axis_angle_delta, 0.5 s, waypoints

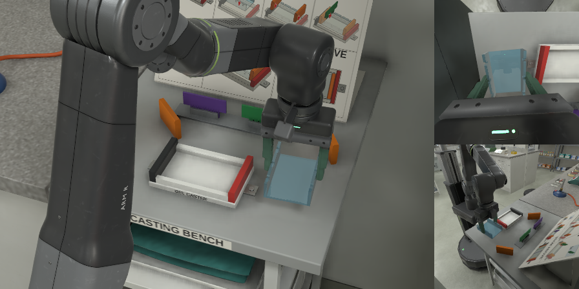R 477 -240 68, 0 0 -100, 6 100 0, 78. Camera -337 -301 815, 74 18 -65, 22 -98 -1

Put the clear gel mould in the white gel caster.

position: 0.2 3.7 2.4; rotation: 0.00 0.01 1.00 23.4; gripper: 7.2
